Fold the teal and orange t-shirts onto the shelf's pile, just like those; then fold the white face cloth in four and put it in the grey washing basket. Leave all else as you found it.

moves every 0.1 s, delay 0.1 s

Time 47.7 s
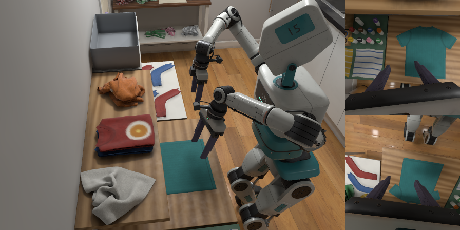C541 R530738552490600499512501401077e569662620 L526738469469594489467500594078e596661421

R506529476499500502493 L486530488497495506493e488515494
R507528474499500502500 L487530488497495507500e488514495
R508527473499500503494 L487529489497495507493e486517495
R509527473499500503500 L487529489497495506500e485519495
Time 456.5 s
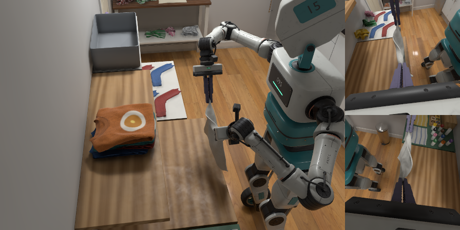C541 R545733543507586450401500486005e574690643 L554733488490576564599500515004e613707398

R514504504500500502500 L514504500500500502500
R517506506500500502500 L518507500499500503500
R519509506500500503500 L519509500499501503500
R518511505500499503500 L518510499500501502500
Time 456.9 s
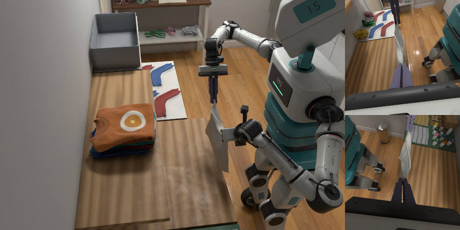C541 R553736546503586450401496487005e580691647 L562737488487577563599504515004e620707395

R514513504499499502500 L515511499500501503500
R510513503499500502500 L511512499499501503500
R506514502500500502500 L507514500
R503516501 L504516500500500501500
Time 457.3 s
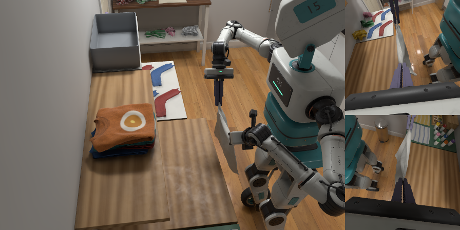C541 R557742547501586449401493486005e584693651 L566743488485576563599508514004e627707393

R501519500 L501519500
R501521500 L500521500500500500500
R501520501500500499500 L500521500
R500518501 L499520500500500499500
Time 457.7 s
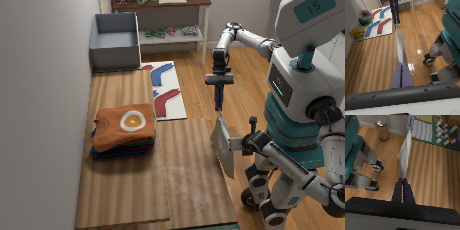C541 R557750547501586449401494486005e585696651 L567751488485576563599508514004e629709393

R497516500500500499500 L497517499500500498500
R494514500501500498500 L494514499500500498500
R488512499501500498500e491501493 L489512498500500498500
R484511498500500498500 L485510497500500498500
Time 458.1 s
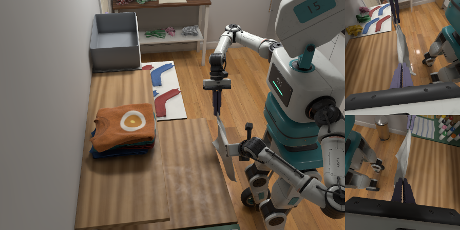C541 R554757547504586450401497486005e583698649 L564757487487576563599504515004e627712394

R481510497500500498500 L482510498500500498500e485506506
R481511497501500498500 L480510498500500498500
R481511497501500498500 L480510497500500498500
R483511498500500498500 L482511497500500497500
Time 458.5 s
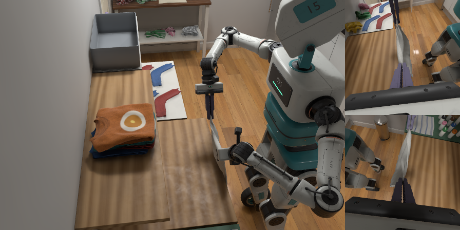C541 R546762545507587451401500486005e578700645 L555762486490577564599501514004e621715398

R484511498500500498500 L484511498
R484511497500500498500 L484511498500500498500
R484511497501500498500 L484512498500500498500
R485512498501500498500 L485513498500500498500
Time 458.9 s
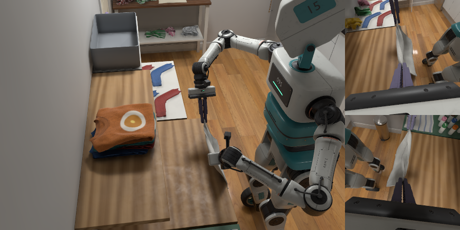C541 R539767544510586451401504486005e573702640 L548767485493577564599497514004e615719401

R485513498500500498500 L486513498500500498500
R484513498500500498500 L486512498500500497500
R485512498500500498500 L485512497500500497500
R486512498501500498500 L485512497500500498500
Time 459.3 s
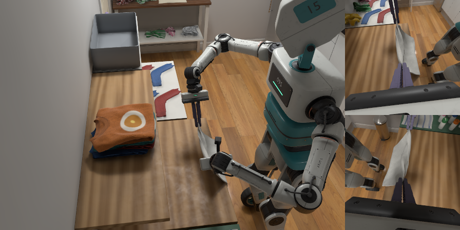C541 R532773543514586451401508486005e569706636 L542773484497577564599492514004e609722405

R486511498501501498500 L487512497500500498500
R488509499500501498500 L488511498
R491507499500500499500 L491508498500500499500
R494505499 L494505499
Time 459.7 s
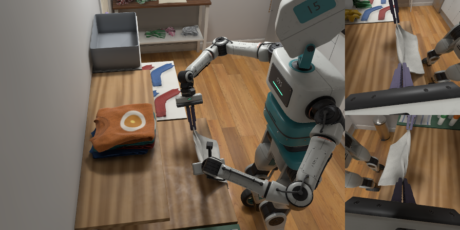C541 R527777543516586451401511487005e566708631 L536778484499576565599490514004e605724409

R498503499 L497502500500499499500
hold
R500500501500500499500 L500500499500500500500
hold
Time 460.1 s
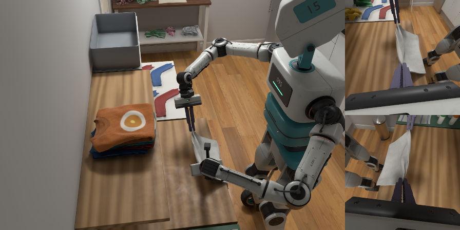C541 R526778543516586452402511487005e566708630 L536778483499576565598490514004e605724410

L500500500
hold
hold
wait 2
R498500500 L497500499
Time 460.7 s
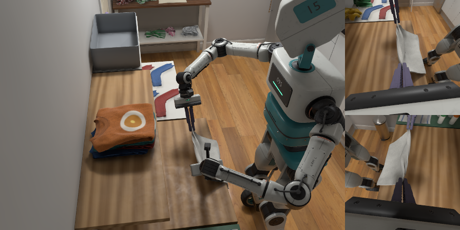C541 R526778543516586452402511487005e566708630 L535778483499576565598490514004e605724410

R495500499 L494500497
R492500498500500501500 L489500496
R490500498 L485500496500500501500
R487500498500500501500 L482501496
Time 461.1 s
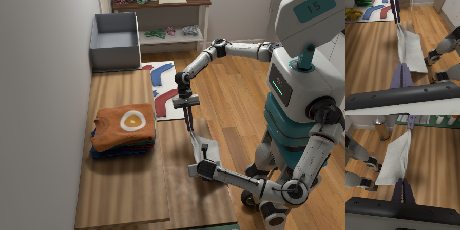C541 R523778542516586451401510486005e565708628 L531778482498576565598490514004e602725412

R485500499500500501500 L481501496499499501500
R485501498500500501500 L481501496499499501500
R485502498500500502500 L480502496499500502500e488495509
R485503498500500503500 L481503497
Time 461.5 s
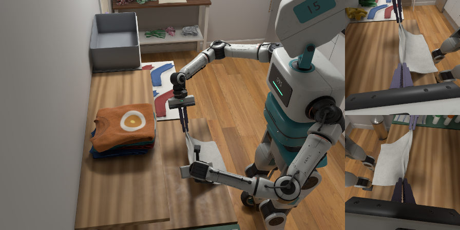C541 R516778541514586451401508486005e562709624 L522779481497576564599492515004e596724416

R485504499 L483503498499500502500
R489503499500500501500 L487503498
R493502499500500501500 L491502498500499501500
hold
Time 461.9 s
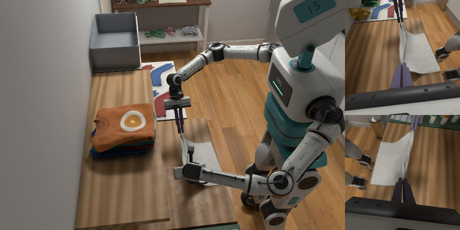C541 R511779540512586451401506486005e561710621 L516780480495577564599494515004e592723420

hold
hold
hold
hold
R502500501500500501500 L502500500500501501500
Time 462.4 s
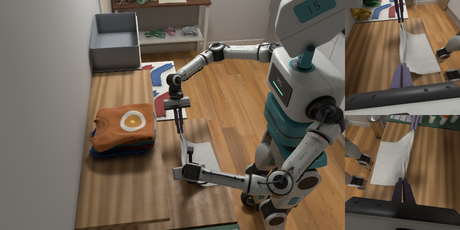C541 R511780540512586451401506486005e561710621 L516780480494577564599494515004e592723420

R504501501500500502500 L506500500499501502500
R507502501499500503500 L510501501499500503500
R508502502499500504500 L513501501499500504500
R510502503499499505500 L514500501500501505500
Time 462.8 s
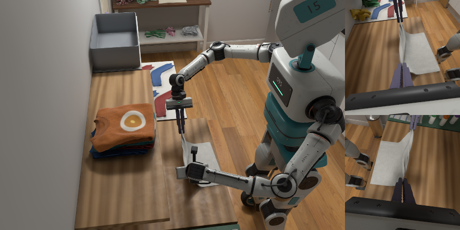C541 R514780541508586450401501487005e563710625 L520780480491577563599499515004e597724416

R512503503499499505500 L515501502500501505500
R511504503499500506500e509497515 L516501502499500506500
R511504502499500507500 L516501502498500508500
R511503501499500508500 L516501502499500508500
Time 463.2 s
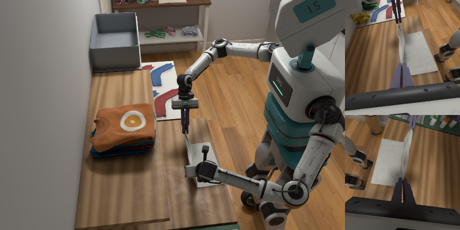C541 R519782542500586449401491486005e568709632 L527781481484577562598509515004e606725409

R511504502499500509500 L515501501499500508500
R510505502499500509500 L514502501499501509500
R510506501499500508500 L513503502499501509500
R510507501498500509500 L513504501499500509500
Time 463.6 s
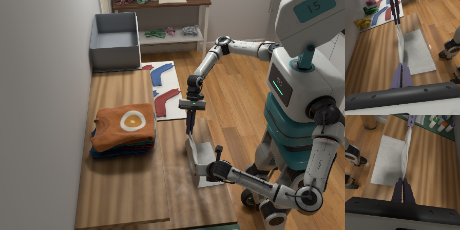C541 R523784542488584448403478487005e573709638 L533782482474575561596523514004e616725404

R510508501498500510500 L514506501498500509500
R509508501498500510500 L513509501498500510500
R509508502499500510500 L512511501498500510500
R509509502499500510500 L512511502499500510500
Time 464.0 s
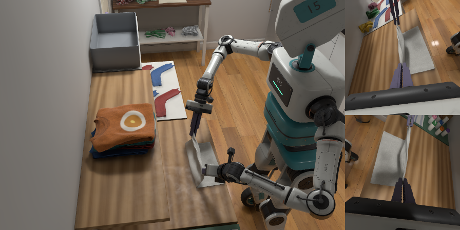C541 R528787543476580446408463487005e578711643 L539786483463572559592537513004e625725400

R508509502498500510500 L511511502499500510500
R508509502498500509500 L511512502498500509500
R509508502499500509500 L511511502498500509500
R509508502499500509500 L511511502499500509500
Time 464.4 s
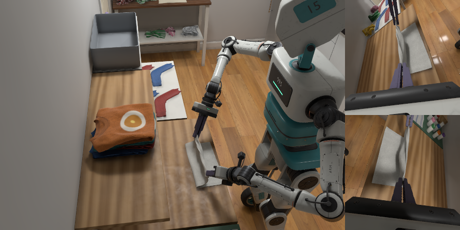C541 R532791543465575444414450488005e584715646 L543791484453567558586550512004e632726399

R509509502499500508500 L511511502499500508500
R509510502499500508500 L511512502499500507500
R509510501499500508500 L510512501499500507500
R508508501499500507500e521520503 L509511501499500507500
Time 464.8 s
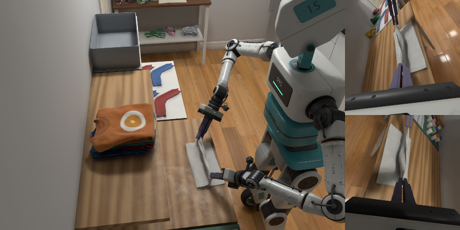C541 R536796544456569443421440489005e591721648 L548796485445562557579560511004e638728399

R507506500499500506500e529527502 L508509501499500506500
R506507500499500505500e536532499 L507507502499500506500
R507507498499499506500e543536495 L507509501499500506500
R507508502499500507500e549535493 L507511500499499506500
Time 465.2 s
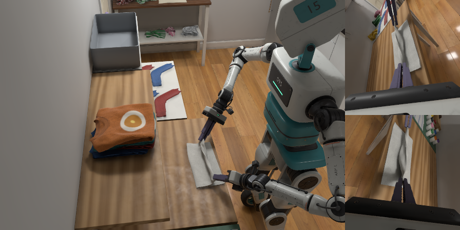C541 R539799543451564441426434489005e606735648 L552800485440557556574567510004e644732401

R505507505499502505500e540525494 L506509500499499505500
R503505504500501503500e524514495 L504505500499500503500
R501503501500501502500e511506497 L502503500
Re504502499 L501501499500500501500
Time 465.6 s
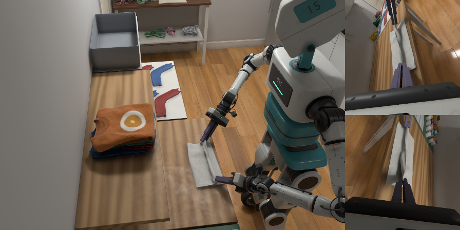C541 R541801545447561441430430490005e618742646 L553802485437555556570570510004e648735403

hold
hold
hold
R499501501501500495514e493498500 L499501500501500494514
